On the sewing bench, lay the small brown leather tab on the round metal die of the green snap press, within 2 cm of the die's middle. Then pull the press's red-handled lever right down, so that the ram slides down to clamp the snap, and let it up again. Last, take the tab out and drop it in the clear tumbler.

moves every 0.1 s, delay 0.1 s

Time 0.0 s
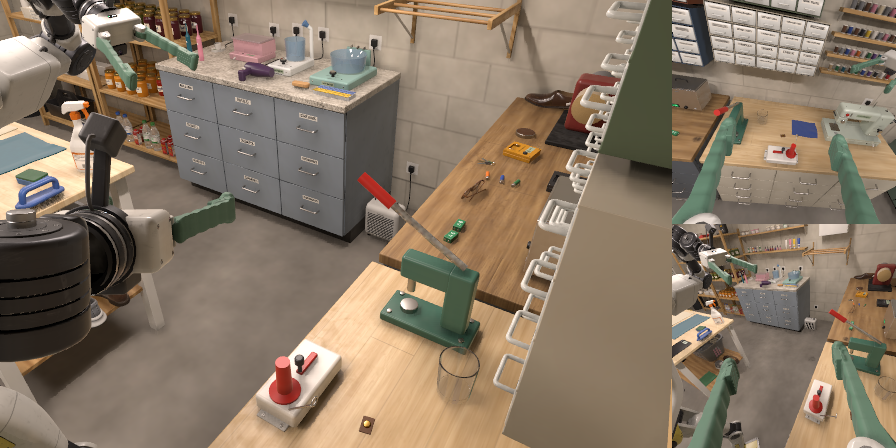C535 R451578369501537593600498500124e413596252 L422572471577539449445500417124e330585560

hold
L505503496
R500499500499500499500 L512509490501500501500
R500499501498500499500 L522516482502500503500
R500498502497500498500 L531520475503499504500e545495486
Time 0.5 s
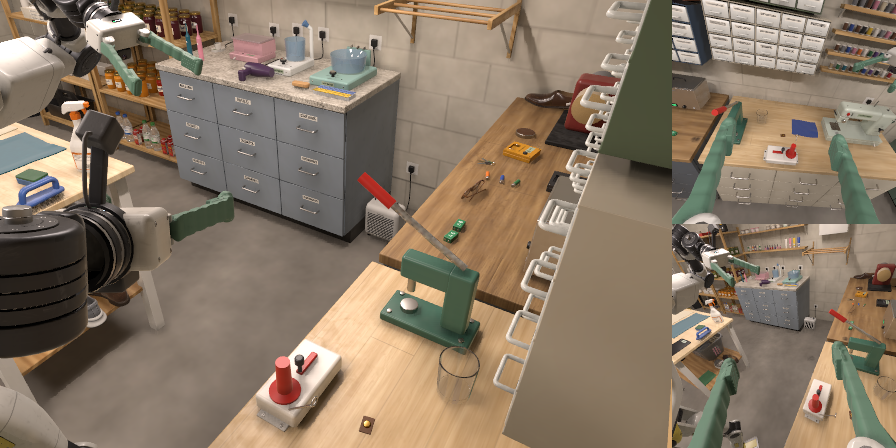C535 R451577369501538593600497500124e413595252 L425574469576541449445500417124e335585559

R500498502496500498500 L536524471503499504500e546493482
R499497502495500497500 L537525470503499504500e543492480
R497496503494500496500 L537527470503499504500e542493478
R497495504494500496500e509484507 L536526471503499504460
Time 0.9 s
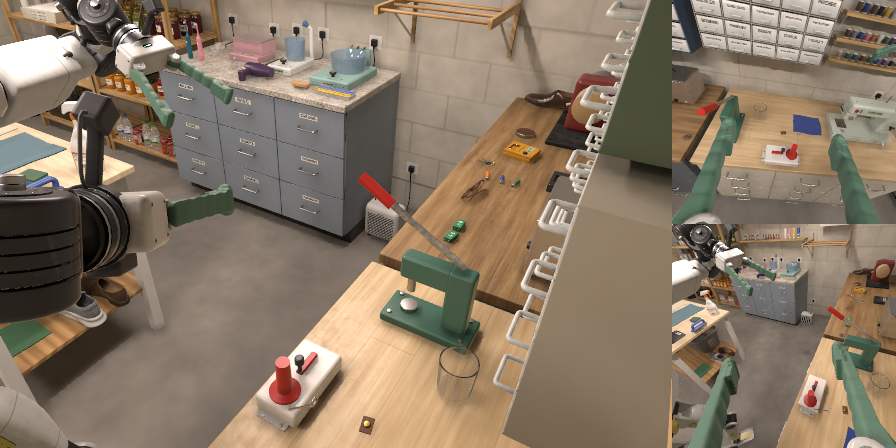C535 R451576370503544590600493501124e416592255 L441585456573548452445499416124e355583552

R498496504493500496500e506479505 L537526471503499504460
R498494504492500495500e505475505 L538525470503499504460
R497495503492500495500e504474505 L538527469503499504500
R497495504492499495500e504474506 L537527470503499504460
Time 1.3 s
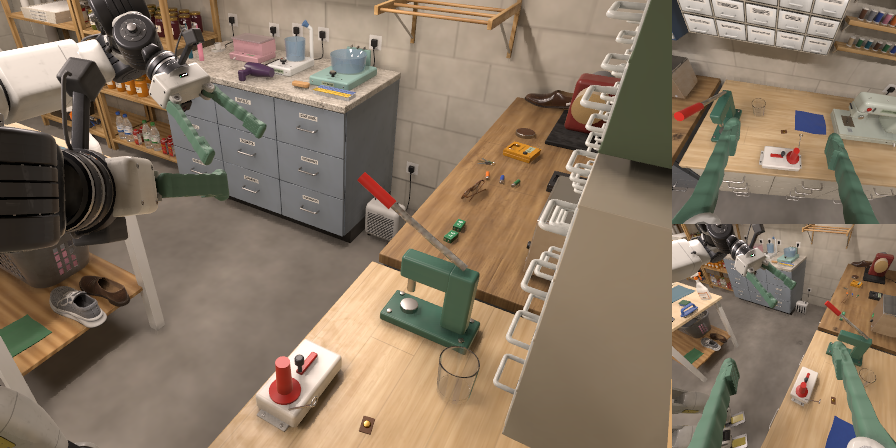C535 R449574372506553585599486502124e419583257 L458596444570555454446499416107e373583540

R497493504492499494500e504472507 L537525470503499503460
R497494504492500495500e503473507 L537526470503499504469
R497494504492500495500e502473508 L537526470503499504500
R497494504492500495500e502473509 L538525470503499503500
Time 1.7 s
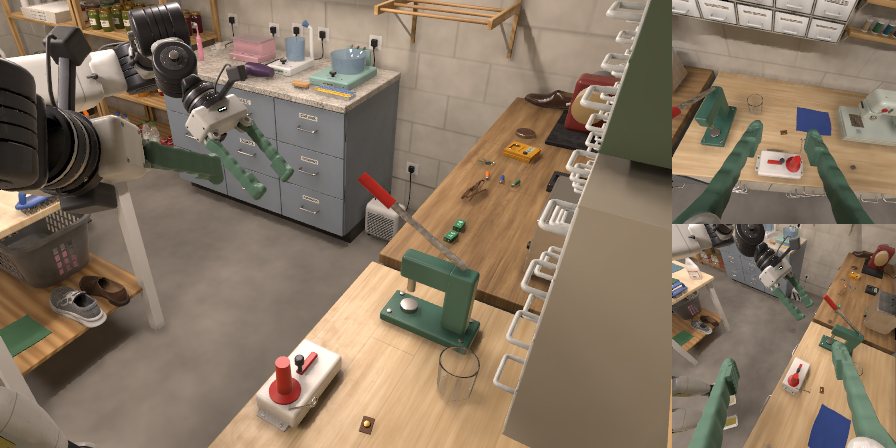C535 R448572374510562578597478505124e420572260 L474608431566562457446499416056e389585525

R498495504492500495500e502474510 L537526470503499503500
R498496504493500495500e501476509 L537526470503499504500
R498494504494500495500e499477508 L538523470503499503500
R498496503494500496500e499481508 L538526470503499504500
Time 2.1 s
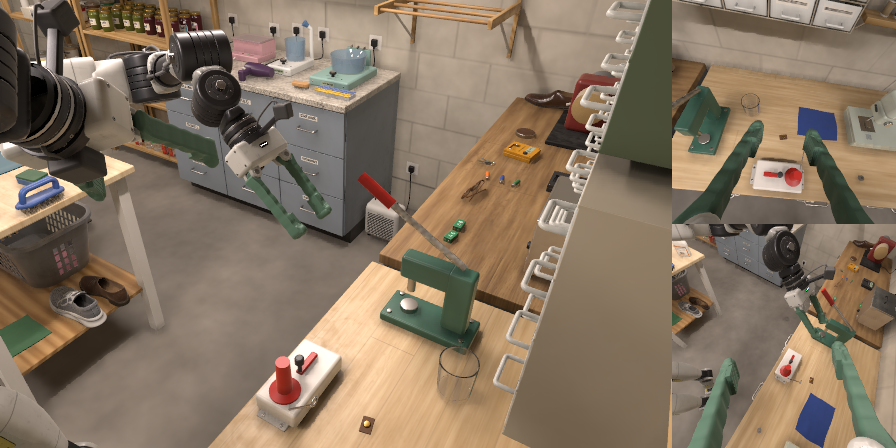C535 R447569376515569571595471508124e421561264 L491619418562568461446500416055e400586507

R498497502495500497500e501484508 L536525471502499504500
R498498501496500498500 L534524472502499503500
R499497501497500498500e497488503 L529519477502499502500e508491455
R500498501498500498500e496488500 L521512484502499501500
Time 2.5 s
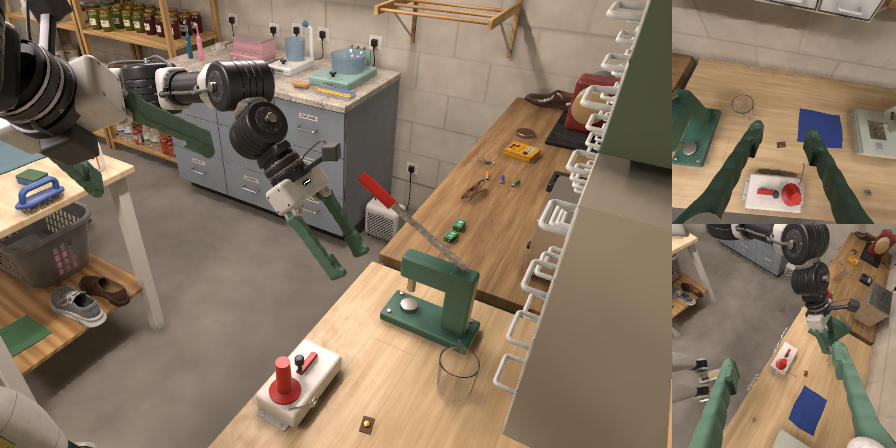C535 R446568376518573566594468510124e421554268 L507630406557574463447499415055e408584485

R499499501499500499500e496493499 L512505492
hold
hold
L501500501
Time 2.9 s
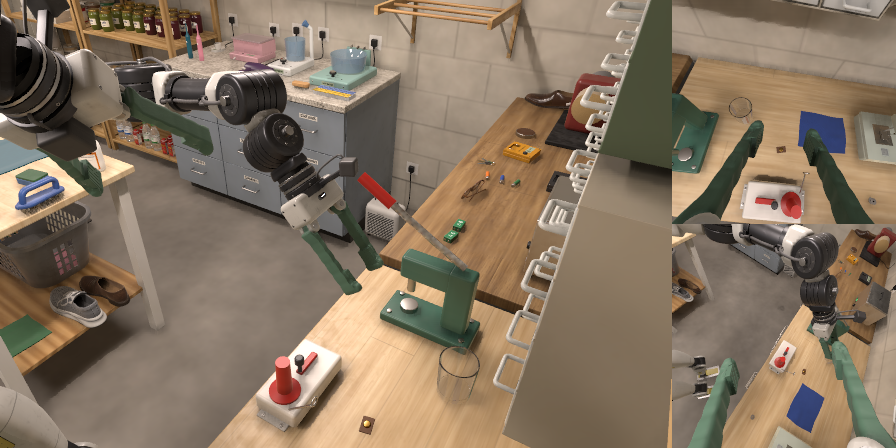C535 R446568377519574565594466511124e419550267 L511633403557574465447500415055e409582475

hold
hold
L500500499
R501505500e505506503 L500506500500500501500e502504501
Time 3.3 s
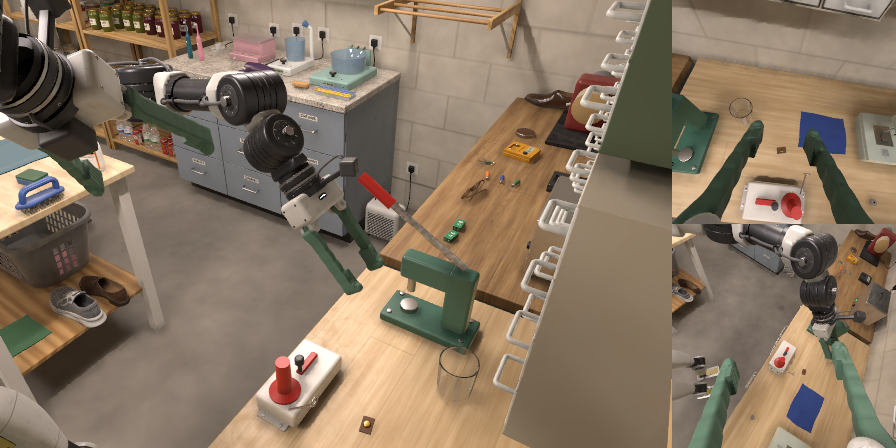C535 R446568377519574565594466511124e419551267 L511633403557574465447500415055e409582475

R502512501500500501500e511515505 L500514500e505511504
R503518501e515521505 L501521500500500501500e509520508
R503520501500500501500e513522503 L502521500e511523511
R501523500e510523501 L500525501500500501500e511527512
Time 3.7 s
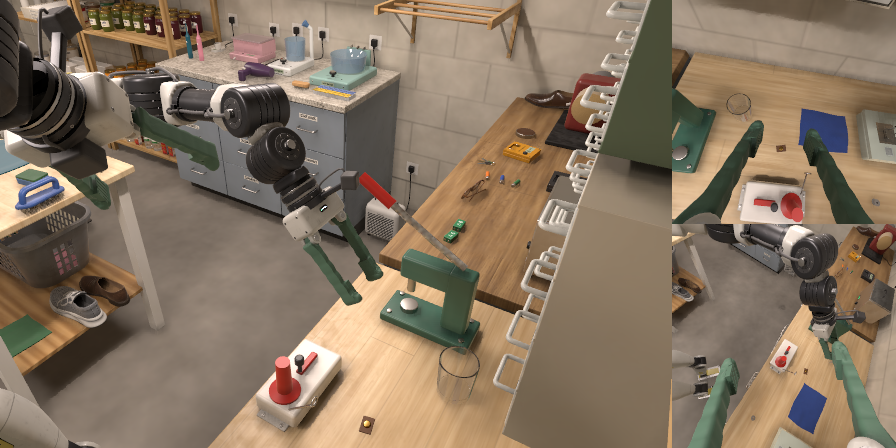C535 R447574377518574565594468511124e423556269 L511640403556575465447499415055e411587476

R499525500e507524499 L499524500e510528511
R498525500e506524498 L499524500e509528509
R499521500e506522499 L500521500e508526507
R500519500e505520500 L501518500e507523506
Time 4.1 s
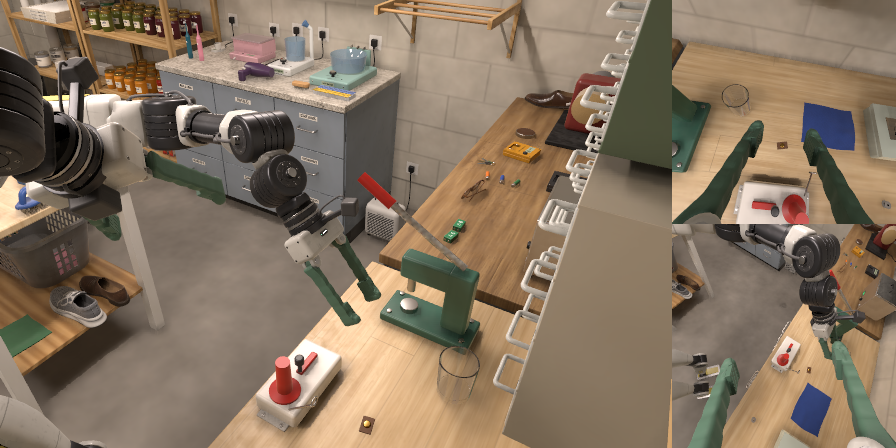C535 R447585377518574565594468511124e427568268 L511652403555575465447499415055e416599481

R500520500e504520500 L500519500e506523506
R499520500e504520500 L500520500e506523506
R499520500e504521501 L500519500e505523505
R499520499e504521500 L500519500500500499500e505523504
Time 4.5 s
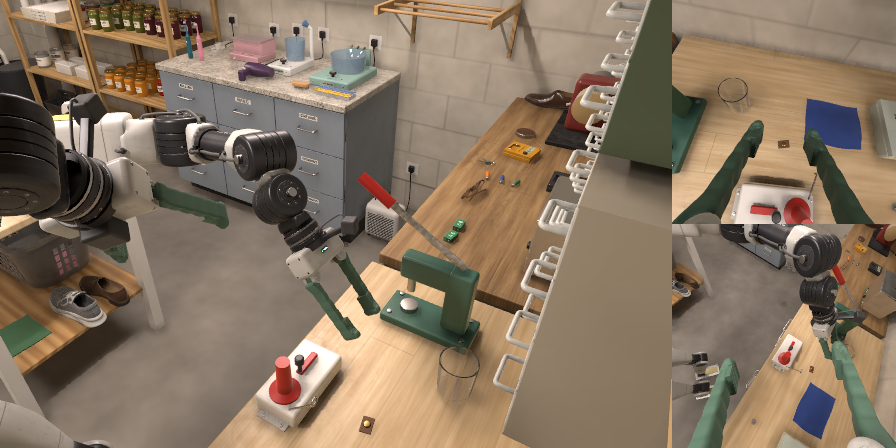C535 R447594377518574565594468511124e429577268 L511660403556575465447499415055e418610484

R499517500e503518500 L500516499e504520503
R499516500e502516501 L500516499e504518502
R499518500e502518500 L500518500e504520502
R500520500500500499500e502520500 L500519501e503521502
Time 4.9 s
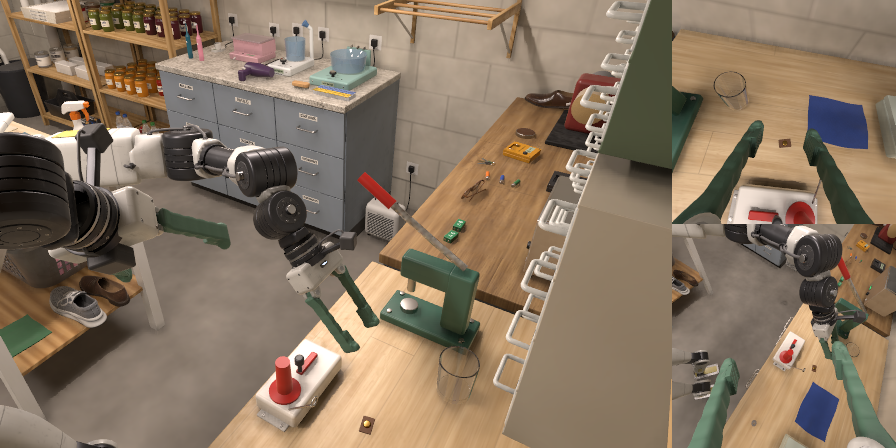C535 R447602377518574565594468511124e430585268 L511668403556575465447499415055e420619485

R500518500e502518500 L500518500e503519502
R500518500e502518500 L500518500e503518502
R499518500e502518500 L500517500e503519502
R499519500e502519500 L500518500e503520502
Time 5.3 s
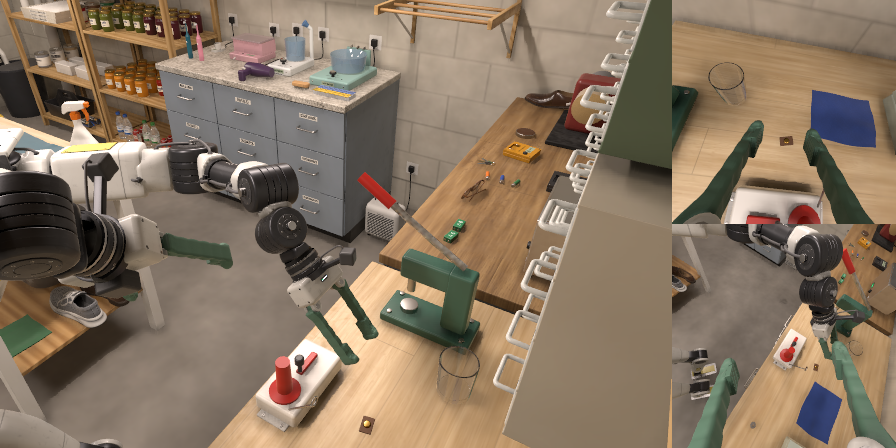C535 R447610377519574565594467511124e431594268 L511676403556575465447499415055e422628486

R500519500e503520500 L501519500e503520502
R500520499e503520500 L501519500e503521502
R500519500e502519500 L501517500500500499500e503519502
R500516500e502517501 L500515500e503518502
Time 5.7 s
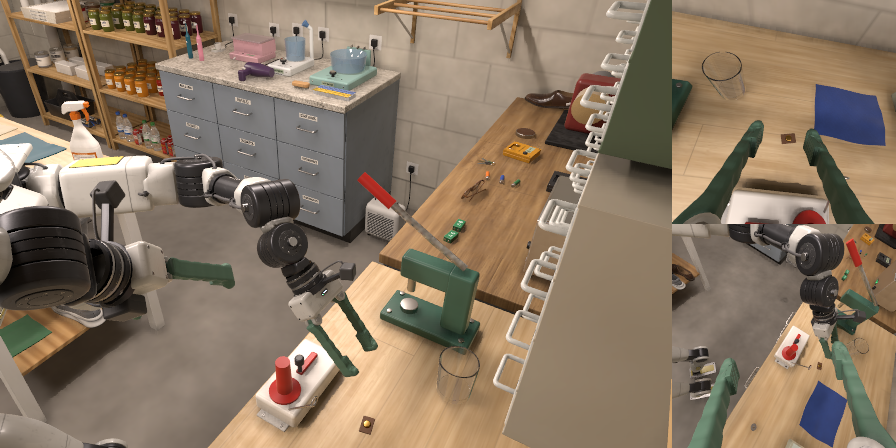C535 R446619377519574565594467511124e432602268 L511684403556575465447499415055e423636487

R499511500e502514502 L499511500e503514501
R499505500e501507501 L500505500e502507501
Re500502499
hold
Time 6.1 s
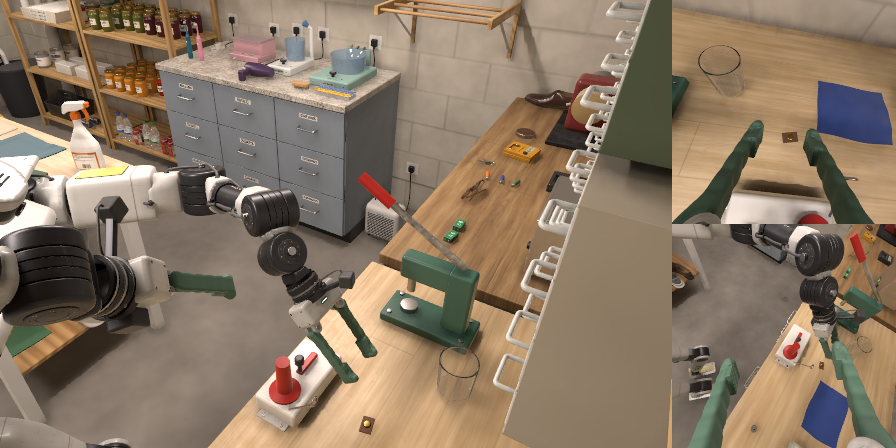C535 R446622377519574565594467511124e432608268 L511687403557574465447500415055e424642488

L499502500
hold
R500501500
L501504499
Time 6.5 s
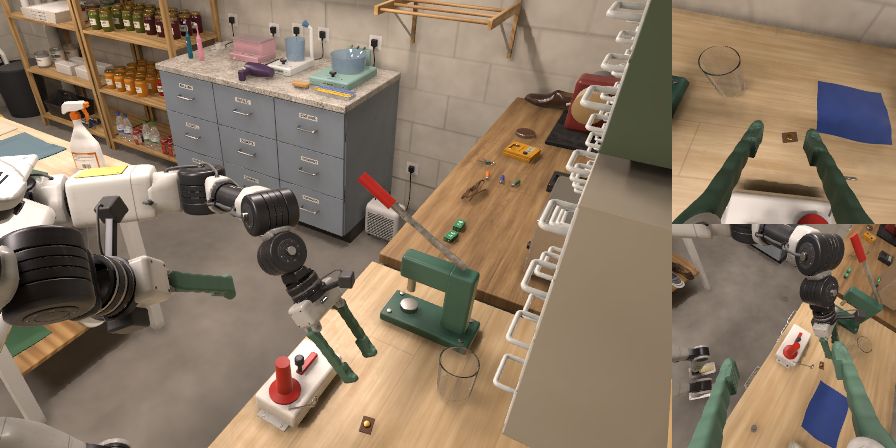C535 R446623377519574565594467511124e432608268 L511688403557574465447500415055e424642488

R500500500500500499500 L503510496501500501500
L505518492502500503500
L507525489503500504500
R500501499 L508529488503499503500
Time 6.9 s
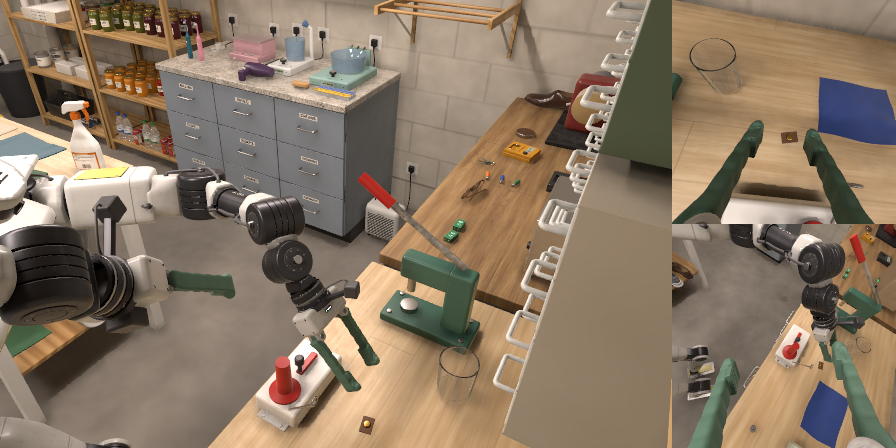C535 R446622377519574565593466511124e432608268 L513693401554577466447500415055e424643484

L507528489502499503500
L505527490
L504525491
L503522493501500500500
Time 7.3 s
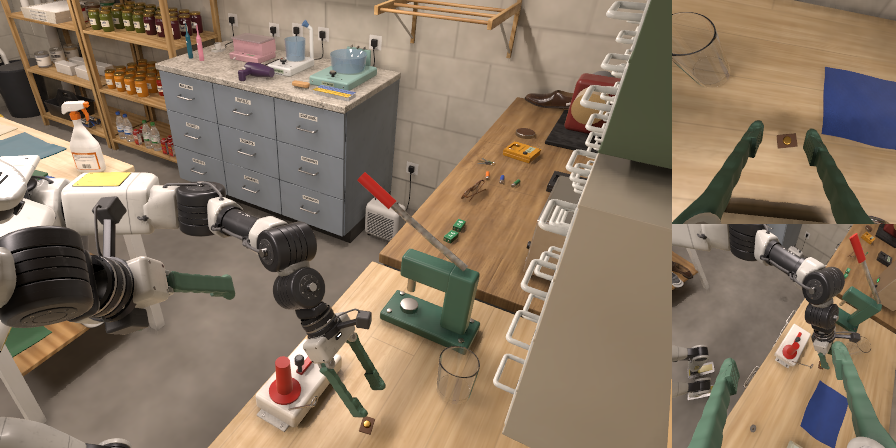C535 R446623377519574565593466511124e432608268 L516705396551580468448500415055e425646474

L502517494
L500512496
hold
R500500501 L500501500
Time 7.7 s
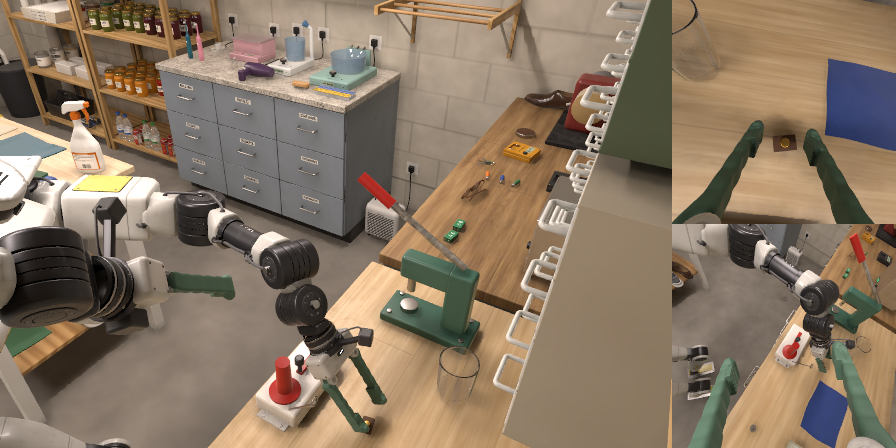C535 R446623377519574565593466511124e432608268 L516712394551580469448500415055e425650471

hold
hold
L500501499
L500503498
L500505498
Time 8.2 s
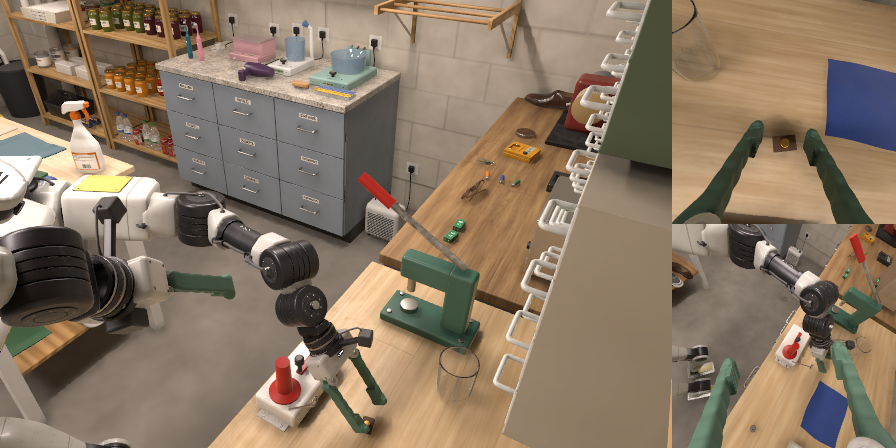C535 R446623377519574565593466511124e432608268 L516712394551580469448500415055e425650471

L501505498
L501505498
L500506497
L500506497
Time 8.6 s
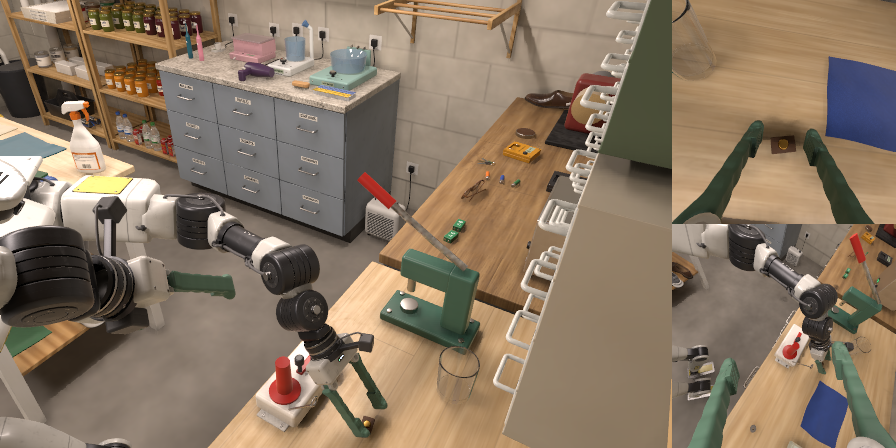C535 R446623377519574565593466511124e432608268 L517714393551580469448500415055e425651469

L501505498
L501505499
L500506500
L500506500
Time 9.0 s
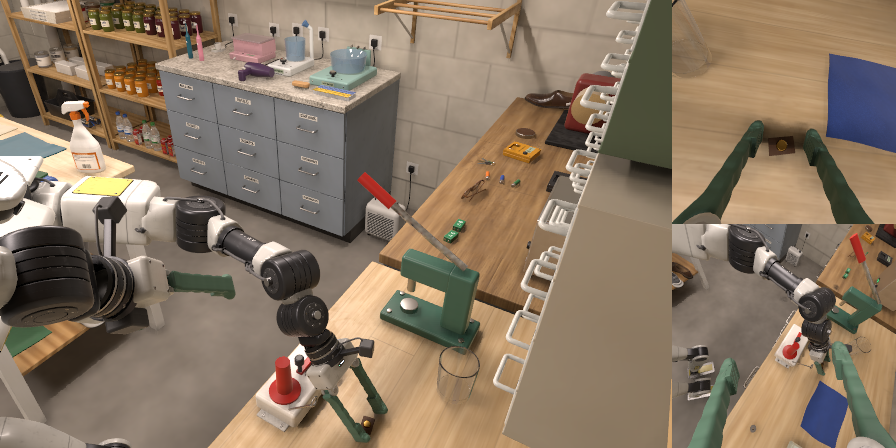C535 R446623377519574565593466511124e432608268 L517717392551580469448500415055e425652468

L500507500
L500500500
hold
hold
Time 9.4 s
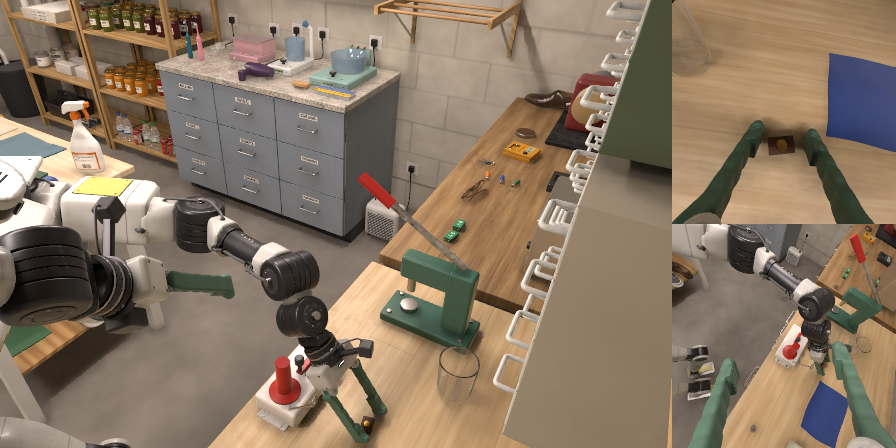C535 R446623377519574565593466511124e432608268 L517717392551580469448500415055e425653468

hold
hold
hold
L500500500500500500477
hold
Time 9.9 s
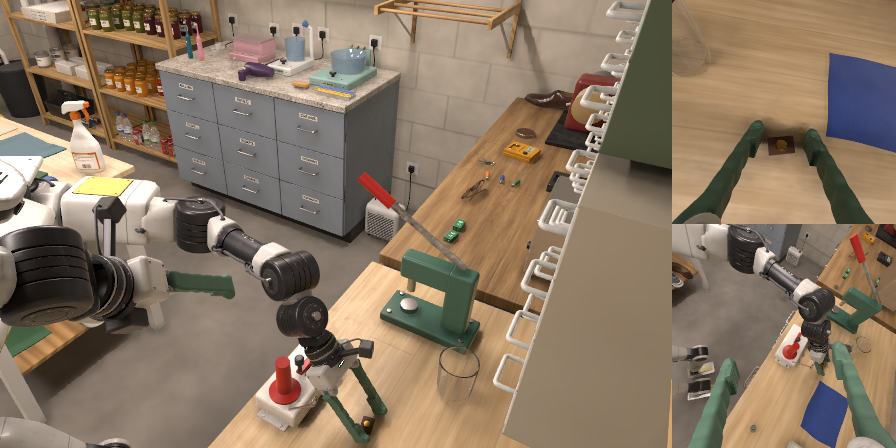C535 R446623377519574565593466511124e432608268 L517717392551580469448500415055e425652468

hold
hold
hold
hold
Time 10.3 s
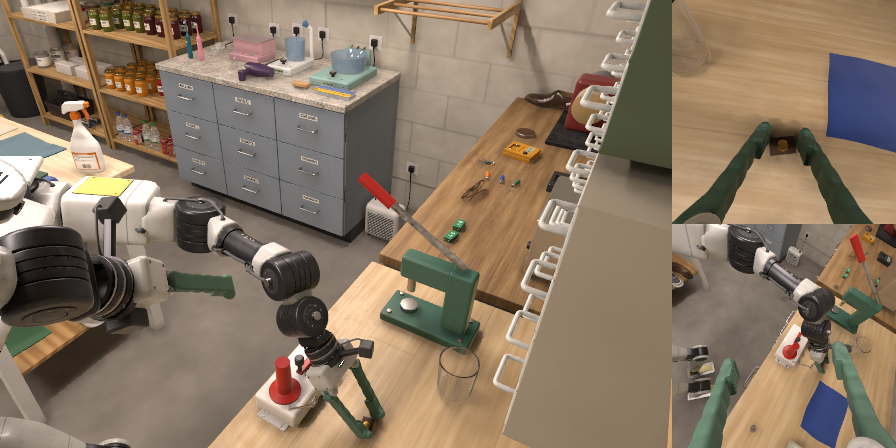C535 R446623377519574565593466511124e432608268 L517717392551580469448500415036e425652468

hold
L500496500
L500492501
L499485502
L497480502
L495479503
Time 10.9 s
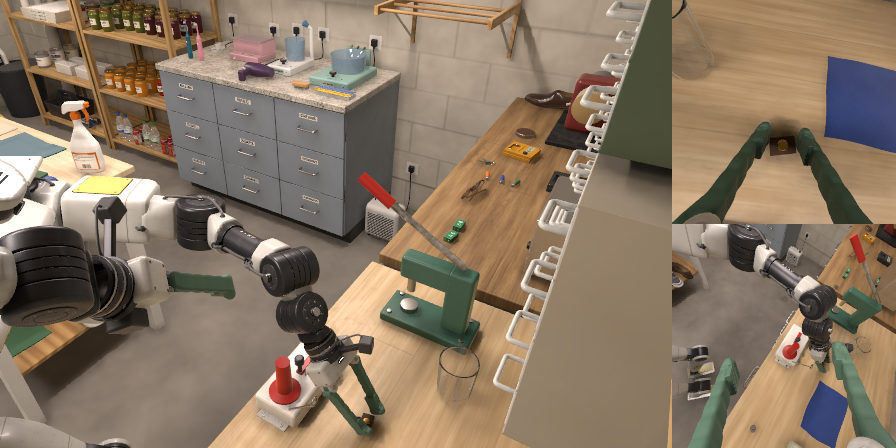C535 R446623377519574565593466511124e432608268 L517713392552580469448500415036e425651469

L495481503
L497489502
hold
L500500500
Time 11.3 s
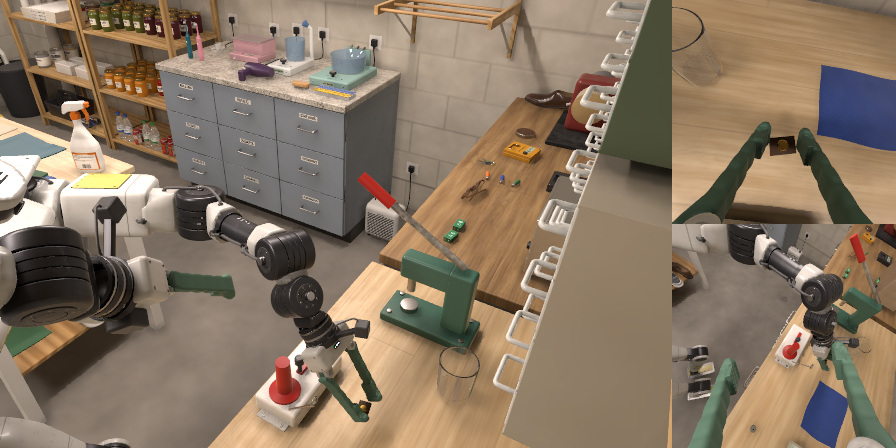C535 R446623377519574565593466511124e432608268 L515706393552580469448500415036e425647471

hold
L500500502
L501499510500499499500
L503499521499497499500
L505498535498496498500
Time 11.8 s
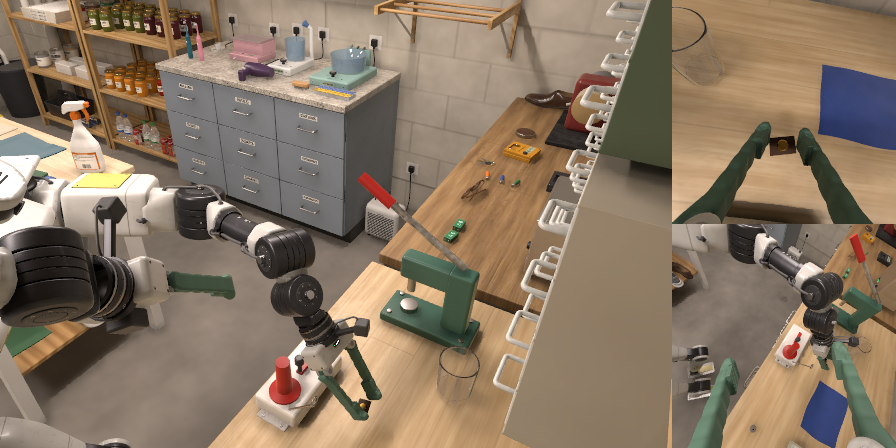C535 R446623377519574565593466511124e432608268 L515706395552580469448501414036e425647473

L506497546498495498500
L507497551499495497500
L507496552499494497500
L507496551498494497500
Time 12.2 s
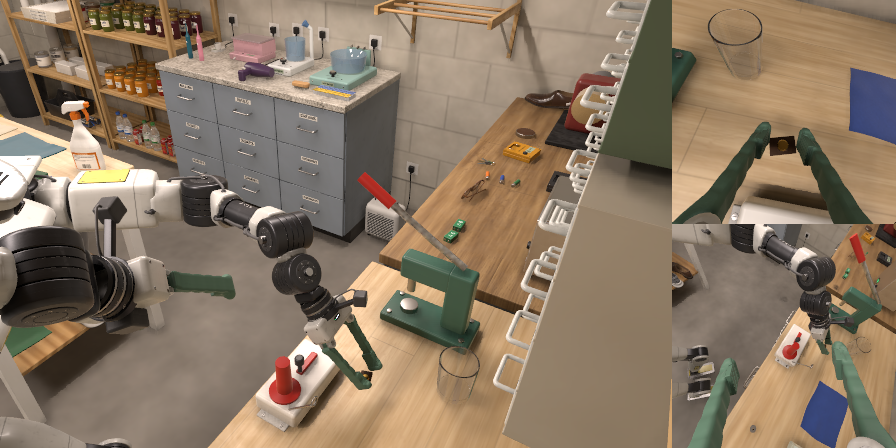C535 R446623377519574565593466511124e432608268 L517704413557577472455501411036e423649490

L507496552498494497500
L507497553499494497500
L508496552499494497500
L508496551499494497500
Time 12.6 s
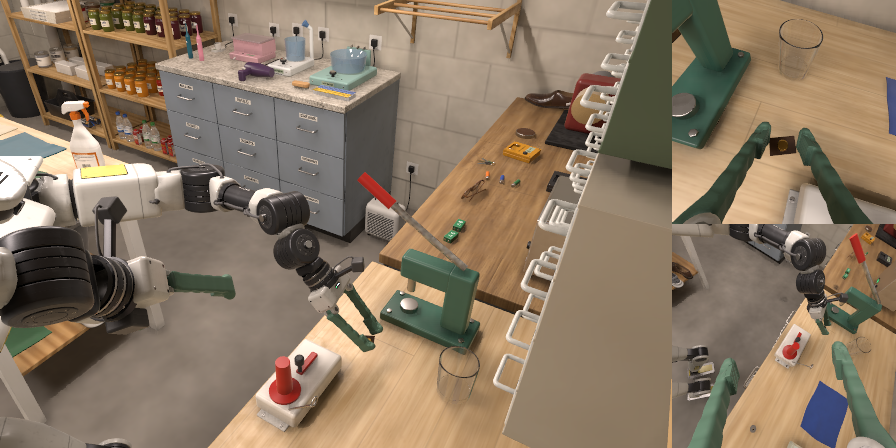C535 R446623377519574565593466511124e432608268 L519703436563573476463501407036e417651507

L507496552499494497500
L507496552498494497500
L507497550498494497500
L510499541499496498500
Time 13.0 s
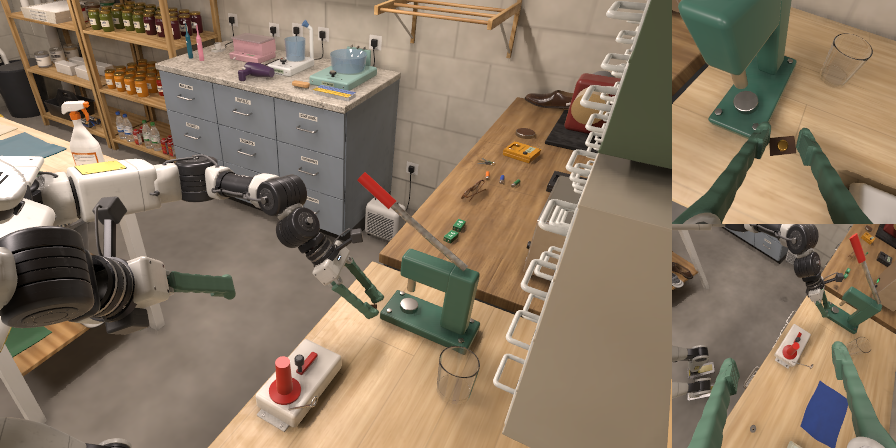C535 R446623377519574565593466511124e432608268 L522701459569570480472500404036e410653520

L514502529500497498500
L516504514
L515506503
L510503499
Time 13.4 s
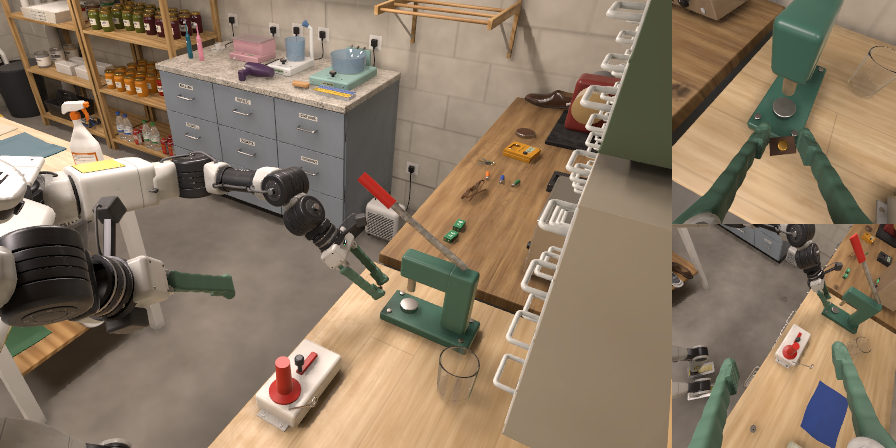C535 R446623377519574565593466511124e432608268 L527701473571568483476500403036e408654524

hold
hold
L499500500
L501501500
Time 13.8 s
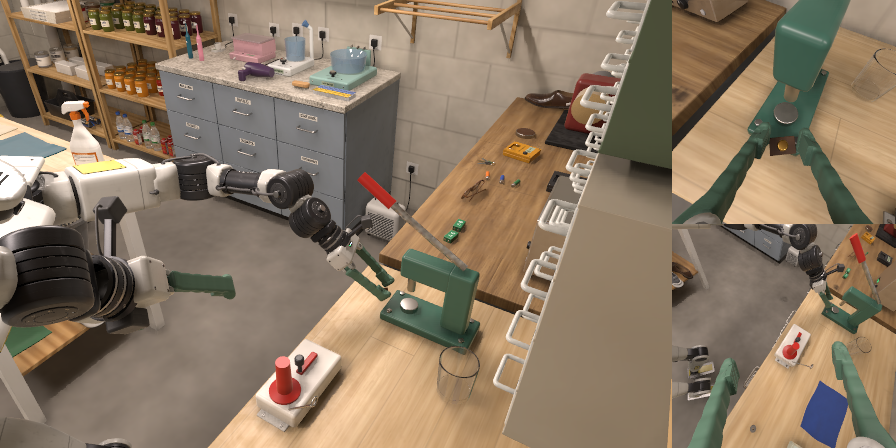C535 R446623377519574565593466511124e432608268 L529702473571568483477500403036e409654522

L509502497
L518504494
L523505493
L524505493
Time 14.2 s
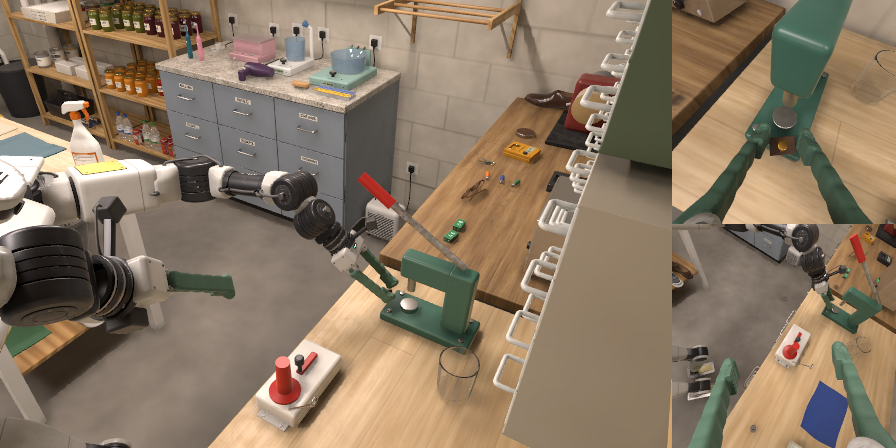C535 R446623377519574565593466511124e432608268 L533703472571568483476500403036e411653518

L523505494
L520504494
L513504496
L506504498500500500518
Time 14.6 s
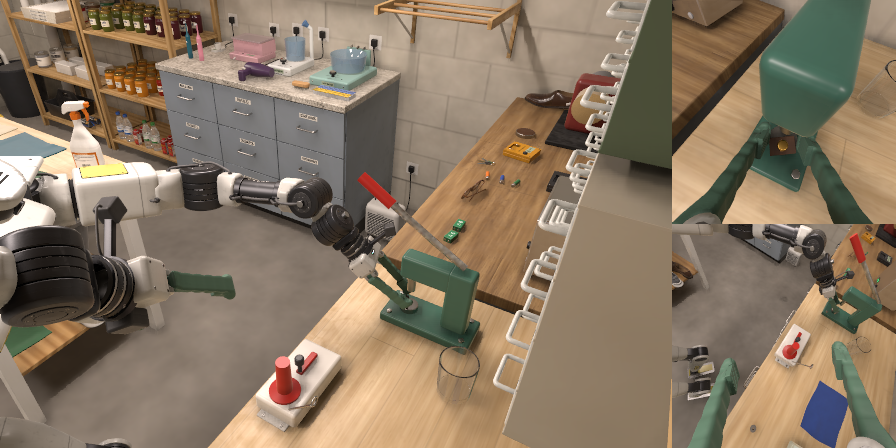C535 R446623377519574565593466511124e432608268 L543705469571568482476500403036e417652507

L502503500500500500500
hold
L500501500
hold
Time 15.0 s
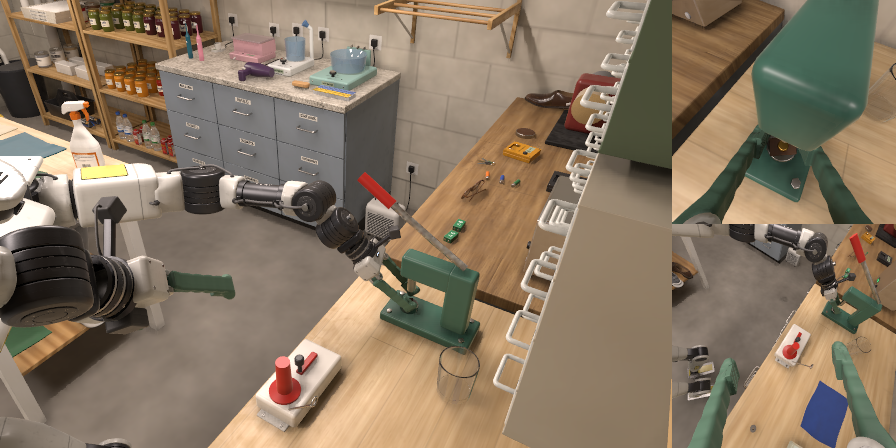C535 R446623377519574565593466511124e432608268 L545707469571568483476500403046e418652504

hold
hold
hold
L491497503
L481493506
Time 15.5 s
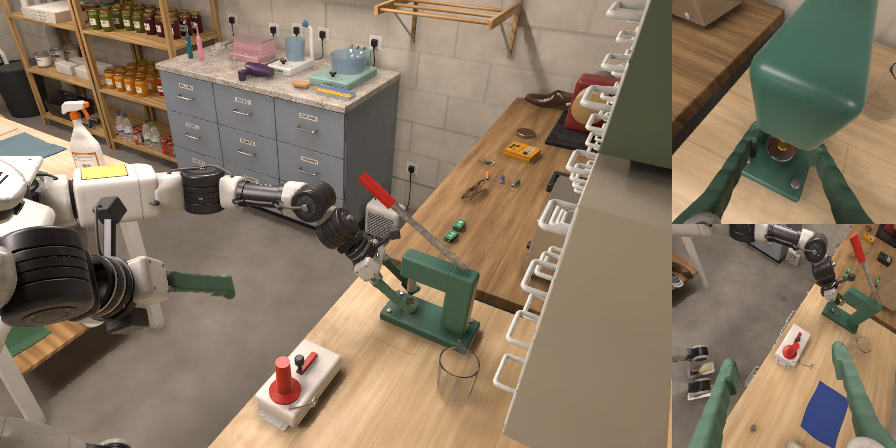C535 R446623377519574565593466511124e432608268 L545707469571568483476500403054e418652504

L472489509
L465486511
L462481516500502500500
L462476520500504500511
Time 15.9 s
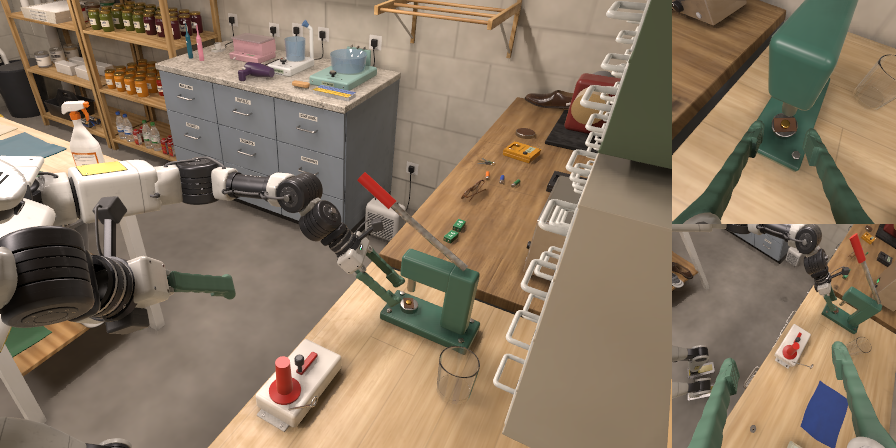C535 R446623377519574565593466511124e432608268 L533702472572568483477500403054e411653518

L464473523499505501500
L465471524499505501500
L466469524500505501500
L467467523500505501500
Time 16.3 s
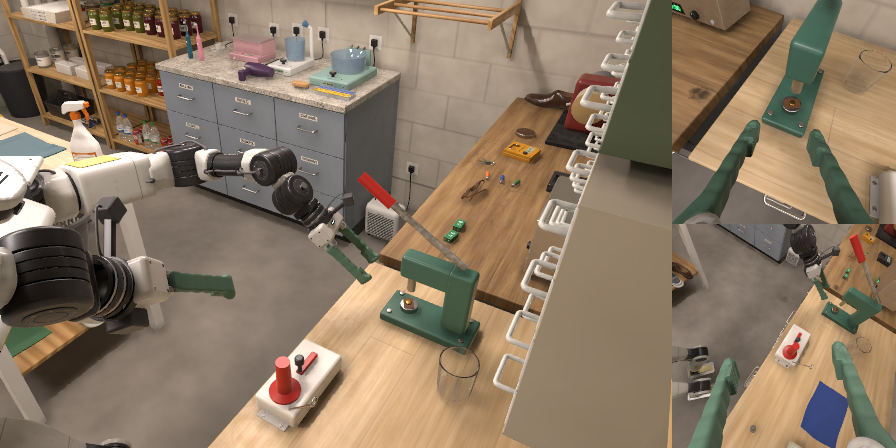C535 R446623377519574565593466511124e432608268 L517691481571567479471500404065e399650535

L470465521500506501500
L473461519499506501500
L477457517499506500500
L482455514500505500500
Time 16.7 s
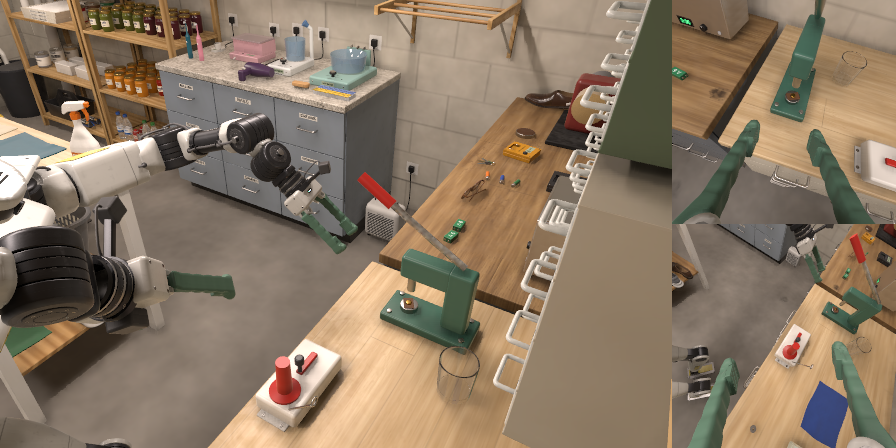C535 R446623377519574565593466511124e432608268 L503675490569567474464500407065e389643545

L490452510500505501500
L498449504500505501500e503465494
L507449497500505501500e506455488
L514452492500505500500e510453481
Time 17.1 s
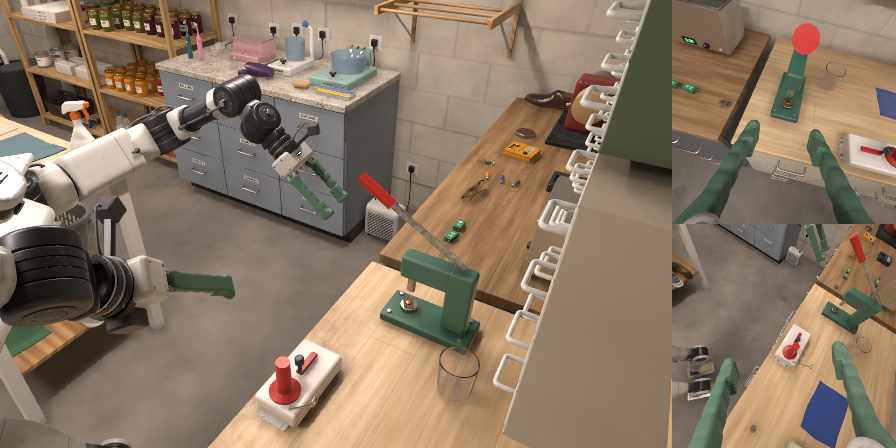C535 R446623377519574565593466511124e432608268 L498654494567567468457500410065e386631546

L522456488500505500500e515459474
L526463485500504500500e521466467
L528479483500503500500
L528496484
